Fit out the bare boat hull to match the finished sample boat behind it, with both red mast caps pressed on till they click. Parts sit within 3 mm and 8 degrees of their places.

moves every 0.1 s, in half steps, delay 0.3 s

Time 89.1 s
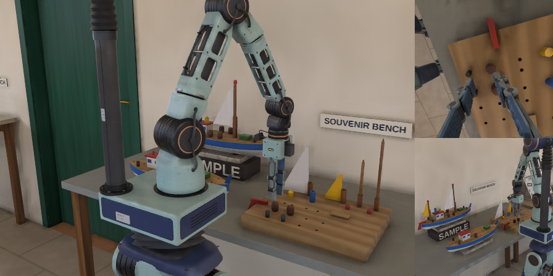C515 R557629569498600500557501582039e516488543

R504508501
hold
hold
hold
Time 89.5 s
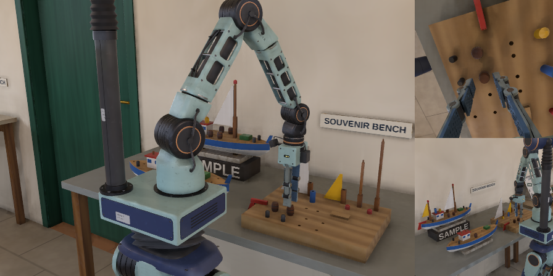C515 R564633568498600500557501582039e521491544

R500516502
R500532502
R500540500
R500536500
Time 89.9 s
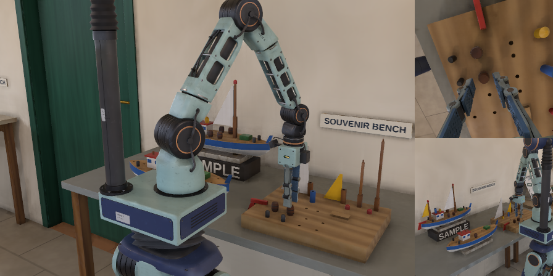C515 R564634568499600500557500582039e522492545

R500520500
R500506500
hold
R500500500500500500474
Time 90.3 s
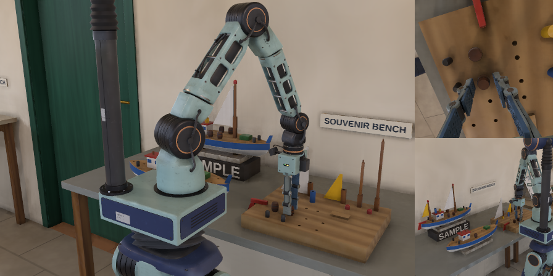C515 R564642568499600500557501582039e526495547

R500500500
hold
hold
hold
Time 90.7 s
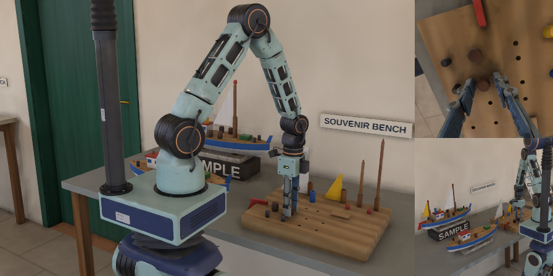C515 R564642568499600500557501582036e526495547

hold
hold
hold
R500482500
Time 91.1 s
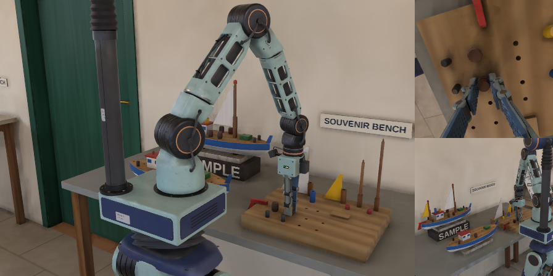C515 R564642568499600500557501582023e526495547

R498464500
R492446510
R484440525500500500500
R467444550
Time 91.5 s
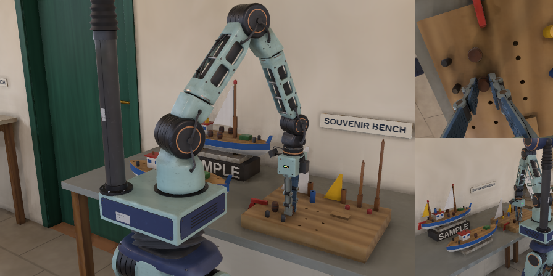C515 R564639568499600500557500582023e524493546

R449450568
R438460580
R432468581
R428476576
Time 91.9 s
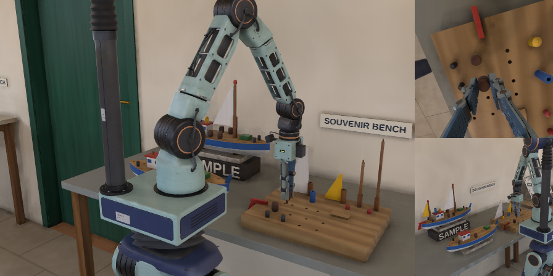C515 R558627576500600501557500582023e513487545

R426480574
R422482573e462496520
R421482571
R419484572
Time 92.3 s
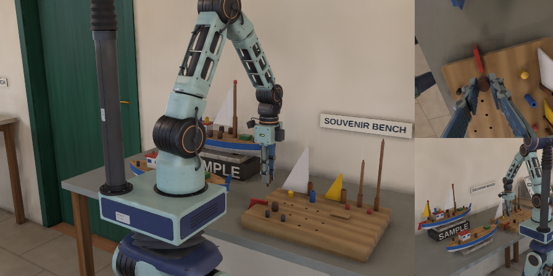C515 R543620593500600500557500582023e504485548

R419488570
R417490570
R415490571
R416492569
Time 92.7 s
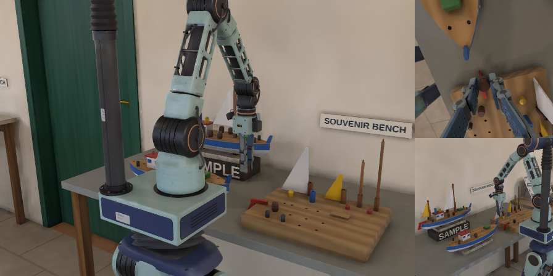C515 R526617608500600500557500582023e497485553

R414492569
R414494569
R414494569
R414498569
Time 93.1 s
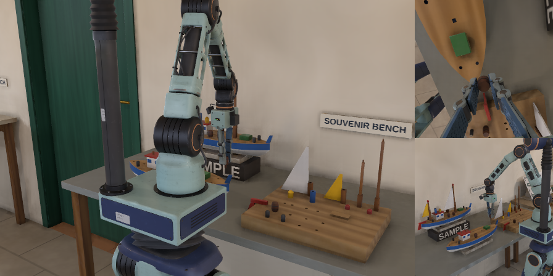C515 R508615623500600500557500582023e492487560

R414504569
R425514562
R435520552
R455528534
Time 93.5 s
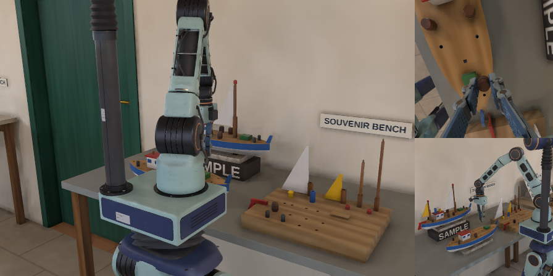C515 R489614639499600500557500582023e486492570

R480532517
R496522507
R500510502
hold
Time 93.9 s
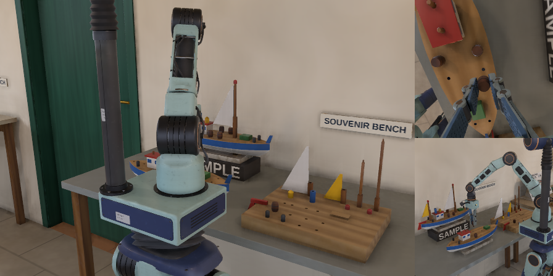C515 R477619648500600500557500582023e483498578

R500502498
hold
hold
hold
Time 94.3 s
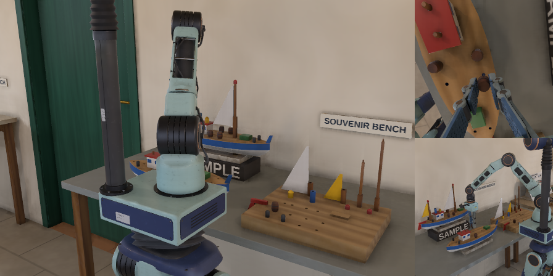C515 R477621649499600500557500582023e483498578

R500512500
R500522500
R500522500
R500512500
R500508500
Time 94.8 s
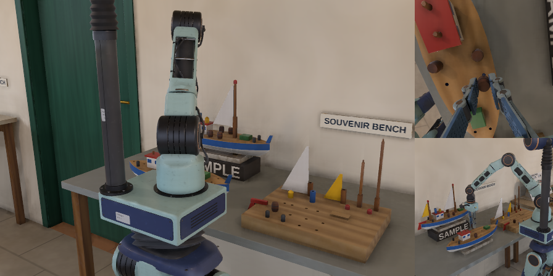C515 R477623648499600500557500582023e483499579

R500508500
R500510500
R500510500
hold
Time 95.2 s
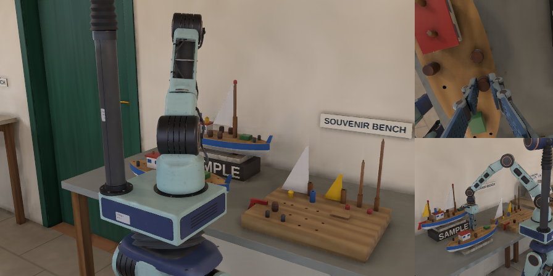C515 R477626649499600500557500582023e483500580

R500502500
hold
hold
R500510500e493504504
